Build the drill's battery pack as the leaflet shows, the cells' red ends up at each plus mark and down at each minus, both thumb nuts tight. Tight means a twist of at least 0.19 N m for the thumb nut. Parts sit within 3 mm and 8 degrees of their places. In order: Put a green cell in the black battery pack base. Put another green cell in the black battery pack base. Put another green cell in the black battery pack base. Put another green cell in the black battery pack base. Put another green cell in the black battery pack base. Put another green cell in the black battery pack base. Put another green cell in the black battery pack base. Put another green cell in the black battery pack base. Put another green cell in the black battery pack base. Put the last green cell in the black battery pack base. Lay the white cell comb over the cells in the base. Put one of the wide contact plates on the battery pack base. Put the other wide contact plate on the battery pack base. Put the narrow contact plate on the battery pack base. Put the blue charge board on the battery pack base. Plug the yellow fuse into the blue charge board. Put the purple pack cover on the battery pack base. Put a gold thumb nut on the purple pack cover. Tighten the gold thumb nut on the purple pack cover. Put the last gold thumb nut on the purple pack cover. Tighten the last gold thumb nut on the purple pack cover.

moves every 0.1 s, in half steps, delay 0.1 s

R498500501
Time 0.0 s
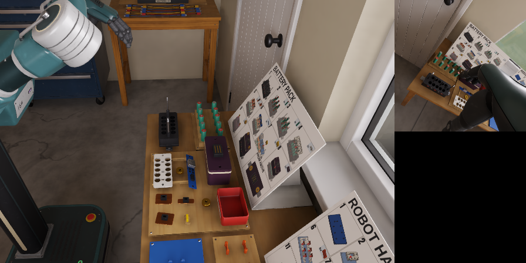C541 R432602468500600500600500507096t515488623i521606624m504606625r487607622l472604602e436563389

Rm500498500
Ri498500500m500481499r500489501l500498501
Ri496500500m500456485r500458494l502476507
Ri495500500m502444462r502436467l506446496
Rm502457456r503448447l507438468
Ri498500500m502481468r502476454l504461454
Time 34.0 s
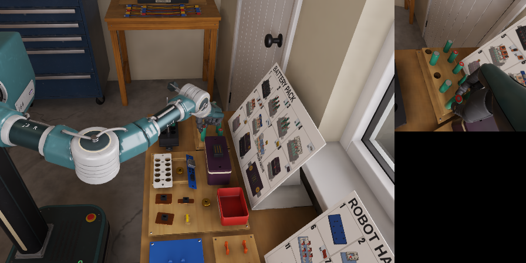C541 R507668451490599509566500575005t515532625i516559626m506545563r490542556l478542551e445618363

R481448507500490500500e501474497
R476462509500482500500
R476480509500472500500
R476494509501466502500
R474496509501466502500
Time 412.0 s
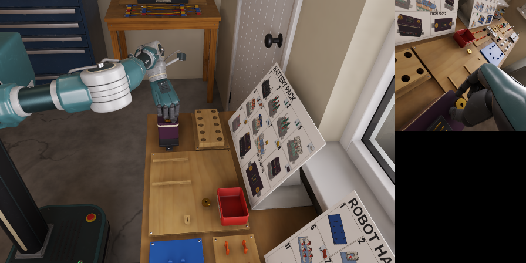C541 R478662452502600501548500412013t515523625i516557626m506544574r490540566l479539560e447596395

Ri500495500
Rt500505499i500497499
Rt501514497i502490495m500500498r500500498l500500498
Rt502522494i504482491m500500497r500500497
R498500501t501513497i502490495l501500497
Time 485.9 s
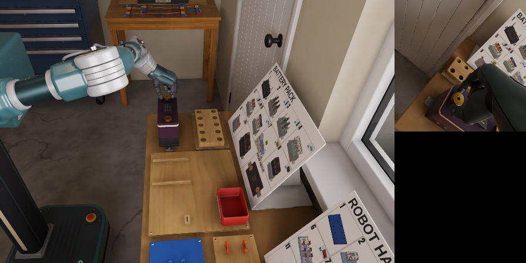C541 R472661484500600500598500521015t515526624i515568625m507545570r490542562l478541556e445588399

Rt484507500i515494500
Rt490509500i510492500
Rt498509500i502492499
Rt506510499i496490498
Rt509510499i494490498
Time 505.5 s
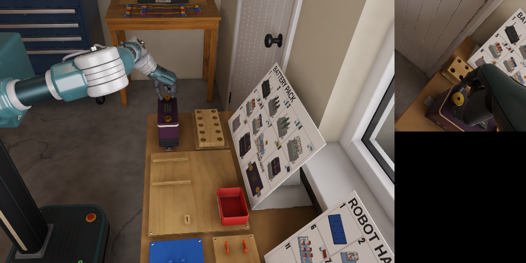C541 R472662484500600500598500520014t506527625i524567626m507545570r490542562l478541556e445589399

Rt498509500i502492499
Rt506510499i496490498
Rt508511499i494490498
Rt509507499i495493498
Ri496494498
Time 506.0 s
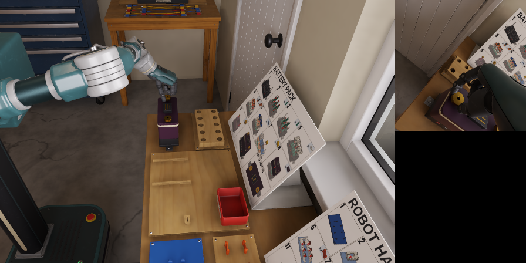C541 R472662484500600500598500520000t501536624i528558625m507545570r490542562l478541556e445589399

Rt509506500i496494498
Rt510506500i496495498
Rt511506499
Ri495495498
Rt511506498i495494497
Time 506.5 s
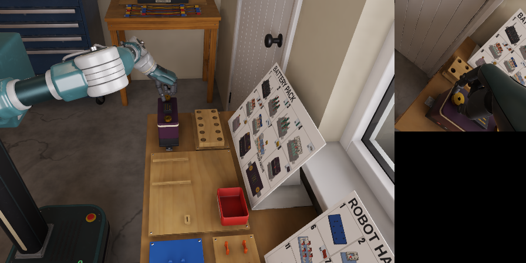C541 R471662484500600500598500521004t503533624i525560626m507545570r490542562l478541556e445589399

Rt510507498i496494497
Ri497494497
Rt506507499i498495498
Rt503501500i500501499
Rt501496500i502505500
Rt501495500i501505500
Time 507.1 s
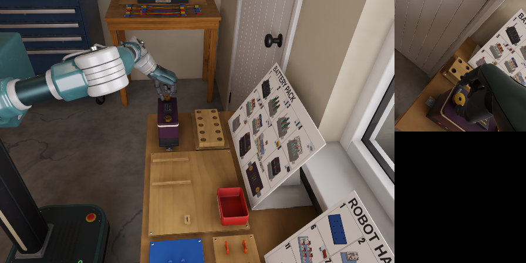C541 R471662484500600500598500521007t505532624i523562625m507545570r490542562l478541556e445589399

Rt502496500i498505500
Rt505496500i494503500
Rt508498500i493502500
Rt499500500i501500500
Rt500500501i499500500m500500501r500500501
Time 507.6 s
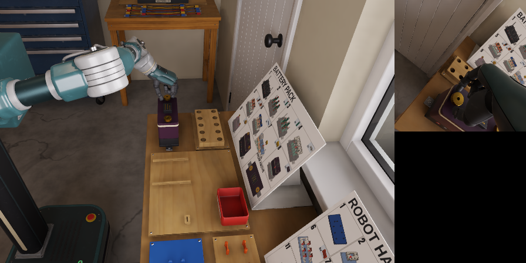C541 R472662484500600500598500520016t511526624i518569625m507545570r490542562l478541556e445589399

Rt503499500i497500500m499499504r500498504l500500501
Rl500500502
Rt504506500l501498503
Rt501505500i499496500m500500501
hold
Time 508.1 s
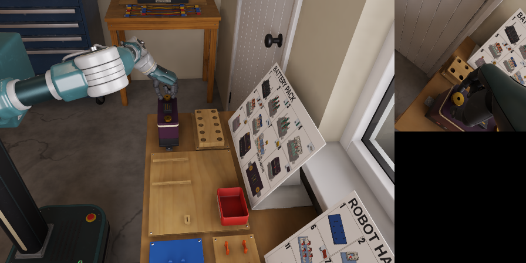C541 R472662484500600500598500520014t515527624i515569625m506543574r490540566l478540559e445589399

Rt500499500i500496500
Rt501503499
Rt502519494i503482494m500500498r500501498l500500499
Rt503527491i504476491m500500497r500500497l501500497
Rt502521493i503481493m500500497
Rm500500497r500500497
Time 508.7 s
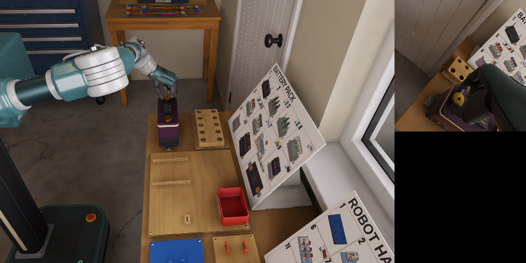C541 R471662484500600500598500521008t515531624i516565625m506544571r490540563l479539557e445589399

Rt502520493m500500497r500500497l501500498
Rm500500497l500500498
Rm500500497r500500497l500500498
Rm500500497l500500498
hold
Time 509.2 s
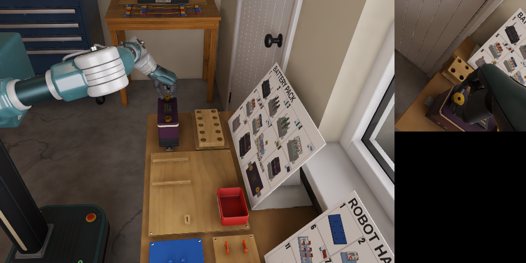C541 R471662484500600500598500520008t516531624i516565625m506544567r490540560l479539554e445589399

Rm500500497r500501497l500501498
hold
hold
Rm500501498r500501499l500501499
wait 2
Rr500501499l500501499
hold
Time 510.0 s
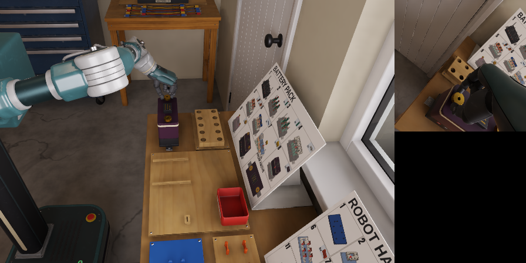C541 R472662484500600500598500520009t516531624i516565625m506545563r490542556l478542551e445589399

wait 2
Rt502521493i503481494r499501500
Rt502526490i503476491
Rt503528489i504474490
Rt502522492i503480493r500501499
Rt502525490i503477491
Rt503529487i498475488
Rt504534485i502470485
R499500496t505537482i505466482
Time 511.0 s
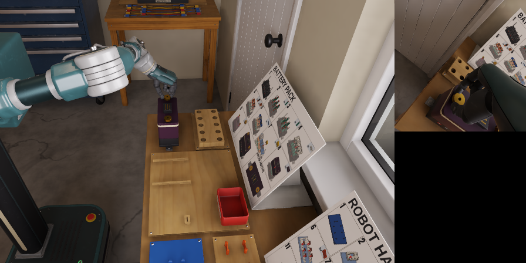C541 R471662485500600500598500521006t516533623i516563625m506545563r490543555l478542550e445589399

Rt505539479i508463479
R499498496t505540478i507463479
hold
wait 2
R500498494500504500500
R500498494500506500500
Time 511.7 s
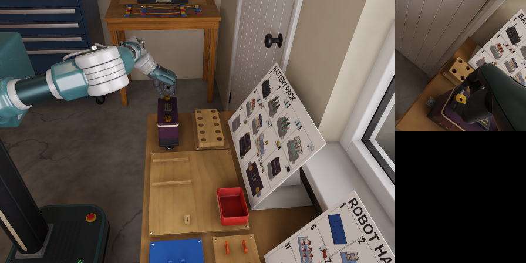C541 R471662485500600500598500520004t517534623i516562625m506545562r490543555l478542550e445589400

R501500496500508500500
R501498496500508500500
R500498494500510500500
R500498494500510500500
R501498496498508501500
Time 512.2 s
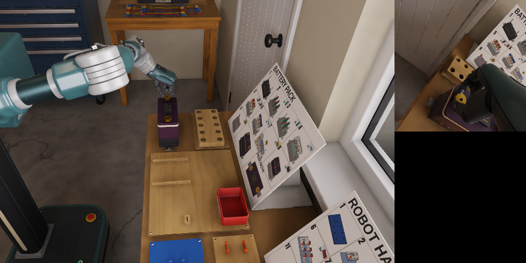C541 R471662485500600500599500513004t516534623i517562624m506545562r490543555l478542550e445589401

R501498496498508501500
R500498494499510498500
R500498494499508498500
R500498494500506500500
hold
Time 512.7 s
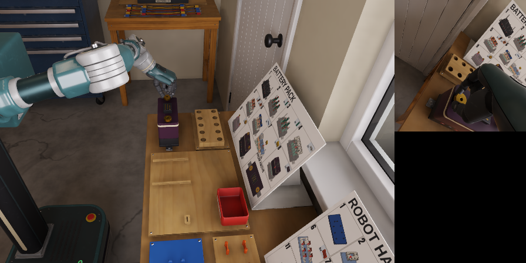C541 R471662485500600500600500507004t515534623i517562624m506545562r490543555l478542550e444589403

R500498494500504500500
hold
R500498494500504500500
hold
R501498496498504501500
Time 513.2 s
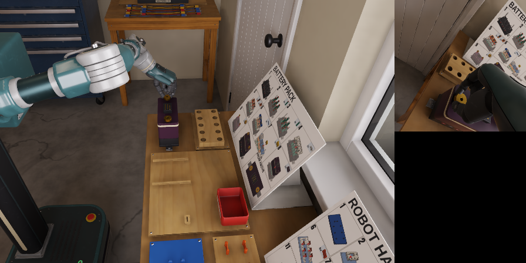C541 R471662485500600500600500505004t514535623i517562624m506545562r490543555l478542550e444589403

Rt508538479
R500498494500504500500
R500498494500504500500
R499498496500504500500
R499498496499504498500
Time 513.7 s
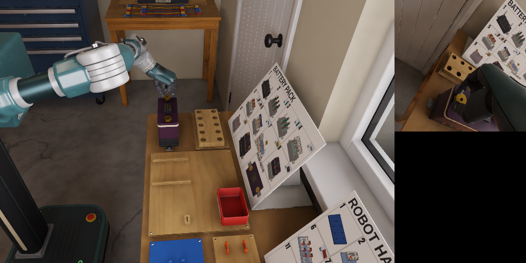C541 R471662485500600500600500503004t515534623i517562624m506545562r490543555l478542550e444589404

R499498496500498500500
hold
R499498496
R499498496500502500500
hold
Rt504521492i502480492
Rt500499500i500499500
Ri500501500
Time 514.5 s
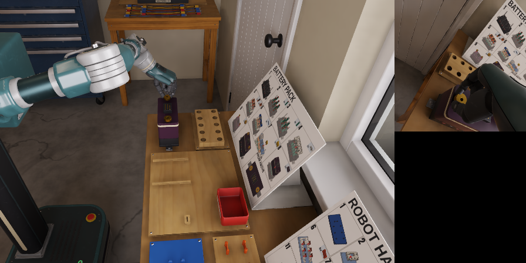C541 R471662486500600500600500504005t515534623i516562624m506545562r490543555l478542550e444589404

Rt500499500i501501500
R497500499t500499500i500501500
Rt500499500i500502500
Rt500489500i500510500m500499504r500498504l500499503
Rt500485500i499515500m500498507r500499503
Rt500488500i499511500m500499509r500498507l501498506
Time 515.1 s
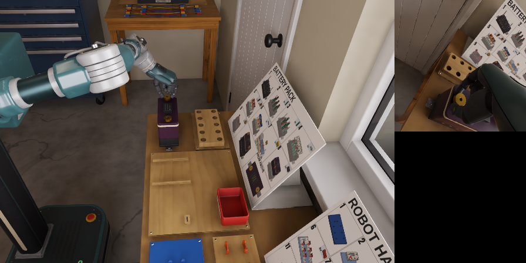C541 R471662485500600500600500503016t515526624i517570625m506544564r490542557l478541552e444590404

Rt500495500i499503500r500499504l501499503
Ri499497500m500501505l501498504
Rr500500502l501499503
Rt500501500r500500502
Rr500500502l500500502
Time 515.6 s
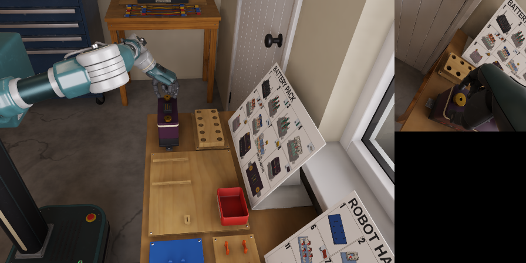C541 R471662485499600500600501503026t515518624i515575625m506544574r490541563l479539558e444590404

Rr500500502
hold
hold
Rr500499501
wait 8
R497498499500496500500
R497498499500494500500e505510490
R498498501500492500500
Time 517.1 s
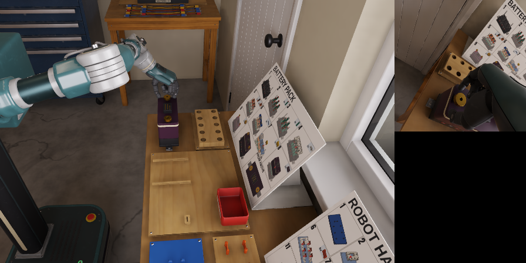C541 R471662485499600500600501505026t515519624i515575625m506544574r490540566l479539559e445590403

R500500500500492500500e505514490
R500500500500492500500
R497500499500492500500e505514490
R496498501500492500500
R498500501500494500500e505516490
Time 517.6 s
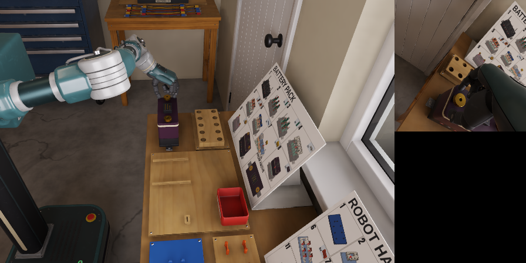C541 R471662485499600500599501513026t515519624i515575625m506544574r490540566l479539559e446593401

R498500501500494500500
R498500501500492500500e505516490
R498498501501492497500
R498500501500492500500e503514490
R498500501500496500500
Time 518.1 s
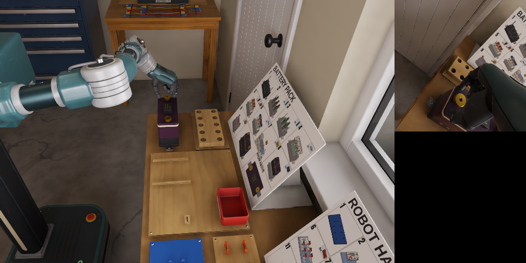C541 R471662485500600500598500519026t515519624i515575625m506544574r490540566l479539559e447596398

hold
hold
hold
R498492501
R498486501
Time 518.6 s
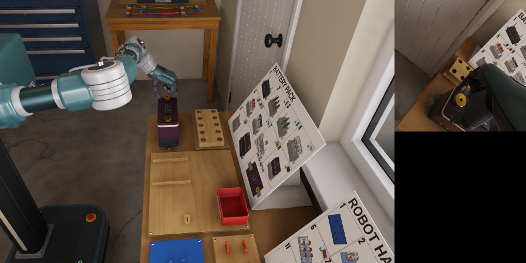C541 R471661485499600500598501520026t515519624i515575625m506544574r490540566l479539559e447597398

R499480498500498500500
R499480498500494500500
R499484498500486500500
R497490499500478500500
R499494498500472500500
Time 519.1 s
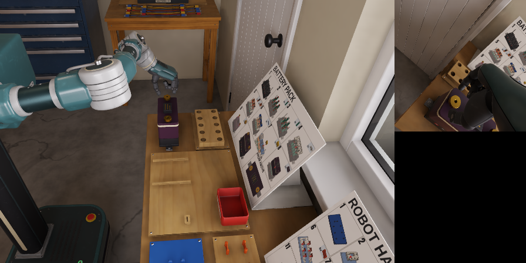C541 R471657485500600500595500530026t515519624i515575625m506544574r490540566l479539559e447595394

R499496498500472500500
R499496498499472498500
R499496498501474497500
R499498498502476499500e503500478
R499498498500478500500
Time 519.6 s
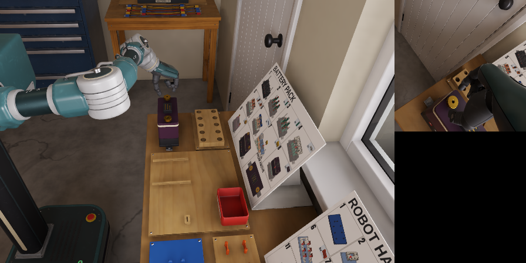C541 R472656484500600500585500553026t515519624i515575625m506544574r490540566l479539559e447596388

R499498498500482500500
R499500498500486500500
R497498499500490500500
hold
R496500501500498500500
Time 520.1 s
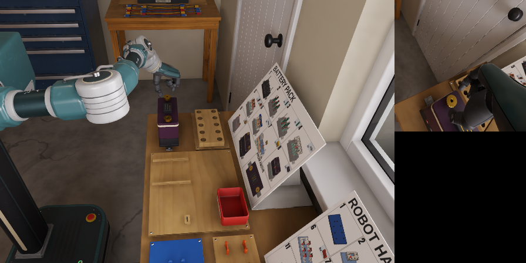C541 R472656483500600500578500563026t515519624i515575625m506544574r490540566l479539559e448596385

hold
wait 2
Rt500499501i500502501m500500501
Rt500493502i501509502m499501512
Rt500482502i504518502m498509532
Rt500475499i507525499m499537547
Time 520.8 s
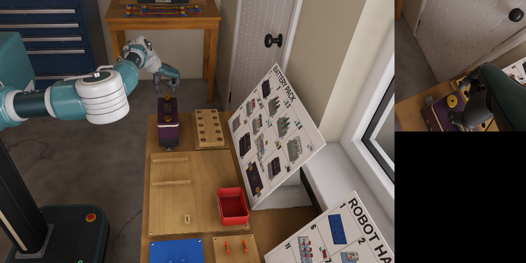C541 R472656483500600500578500563038t515511626i516584627m506544587r490540566l479539559e448596385

Rt500477497m500559538
Rt500485497i505513497m502548519
Rm502528502
Rm501512499
Rm500507500
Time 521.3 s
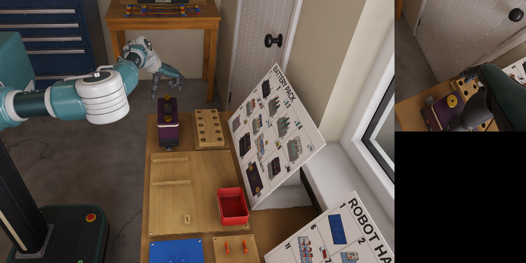C541 R472656483500600500578500563096t515488623i523605624m506601625r490540566l479539559e448596385

hold
Rt500505501i500492501m500490500
Rt500511501i500486501m500487500
Rt500513501i500486501m500488500
R499502503t500514500i500489500m500489500
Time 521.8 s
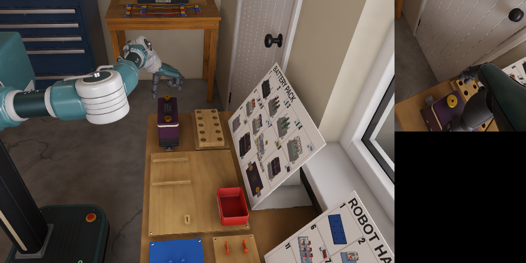C541 R472656483500600500578500563081t515497624i523593625m506595625r490540566l479539559e448596385

R499504503t500513500i500489500m500488500
R498504501t500513500i500489500m500488500
R498504501t500513500i500489500m500488500
R498504501t500504500i500499500m500499500
R498504501t500508500i500498500m500497500r500500498l500501498
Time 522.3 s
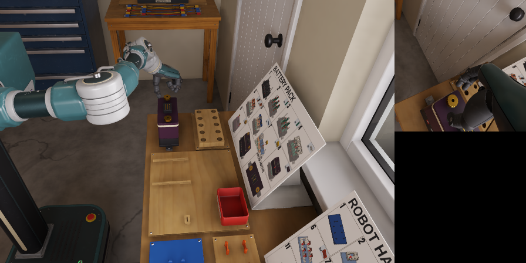C541 R472657483500600500578500563048t515515624i523578626m506579625r490540566l479539559e448597385

R498504501t500501500i500497500m500497500r500501500l500500501
R498504501t499500500i500498500m500499500l500500501
Rt500504499i500495499m500496499r500500499l501500500
Rt500501500i500499500m500499500r500500501l501500500
Rt500505500i500497500m500497500r500500499l500500499
Rt500499501i500500501m500500501r500500501l500500501
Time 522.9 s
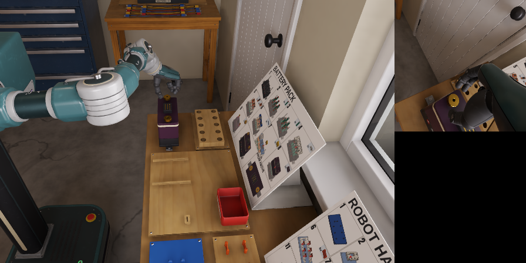C541 R472658483500600500578500563040t515520624i523575625m506575625r490541565l479539559e448597385

Rt500499500
Rt500498500i500501500
R498500501
R496502501
R496506501
R496508501
R496510501
R496510501
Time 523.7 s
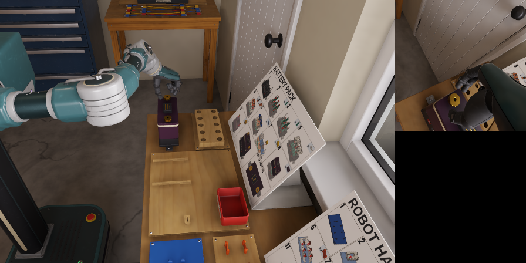C541 R472659483500600500578500563042t515518624i523575626m506576626r490540566l479539560e448598385

R498508501
R499506503
R499506503
R498506501
hold
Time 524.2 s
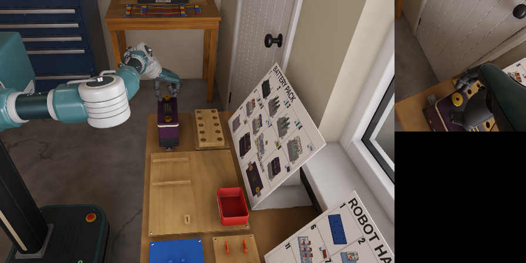C541 R472661484500600500578500563042t515518624i523575626m506576626r490540566l479539560e448599386

hold
R496500501
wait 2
Rt500505500i500494500m500494500
hold
Ri500494500m500494500
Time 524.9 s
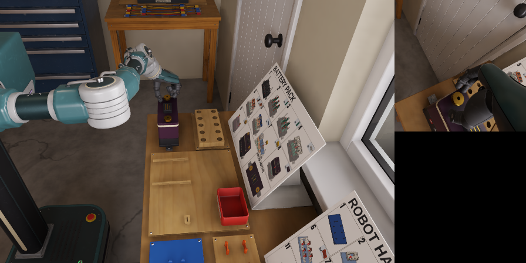C541 R472662483500600500578500563035t515521624i523571626m506572626r490540566l479539560e448600386

Rt500504500i500494500m500494500
Rt500504500i500494500m500494500
Rt500504500i500494500m500494500
Rt500504500i500494500m500494500
Rt500504500i500494500m500499500
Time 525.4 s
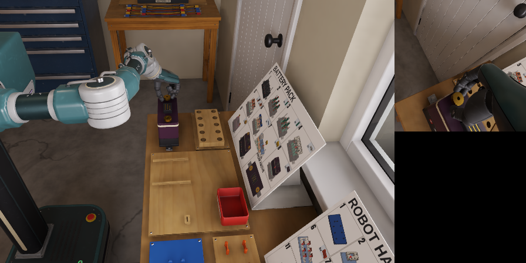C541 R472662484500600500578500563022t515527624i524563626m506564626r490540566l479539560e448600386

Rt500504500i500499499m500500499
Rt500501500i500498499m500497499
Rt501510497i499492497m500492497r500500499l500500499
Rt502520493i498486496m500487495r500500497l500500497
Rt503527489i497483494m499484493l501500497
Rr500500497
Rr500500497l501501497
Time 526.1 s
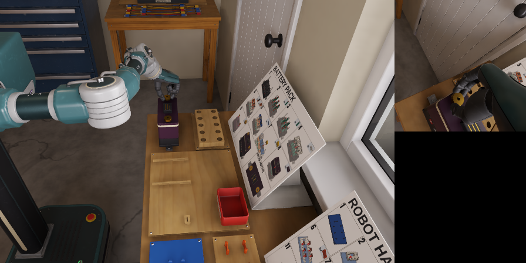C541 R472662484500600500578500563016t516531624i524561625m506563625r490540563l479539557e448600386

Rt502525490
Rt501518494i498488496m500488495r500500497
Rt501517494r500500497l500500498
Rt502519494l500500498
Rt502522492i497487495m500487494r500501497l500500498
Rt502525491i497485495m500486494l500501498
